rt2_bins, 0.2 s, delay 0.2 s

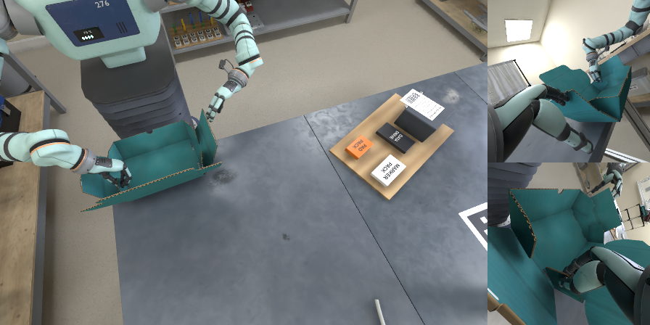R 476 -81 823, 27 -15 -95, -8 98 -17, 0, tips 13 33 104, 18 43 105, 4 43 104. L 346 240 858, 29 -55 -78, -66 48 -58, 78, tips 13 6 104, 17 -84 105, 3 -85 105. Base. Camera 867 176 1483, -46 14 -88, 31 95 -2

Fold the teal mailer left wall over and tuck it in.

0 124 129 125 127 127 125 255 128 128 128 128 128 128 128 128 128 128 128 128 128 128 128 8 128 128 128 128 128 128 128 128 128 128 128 128
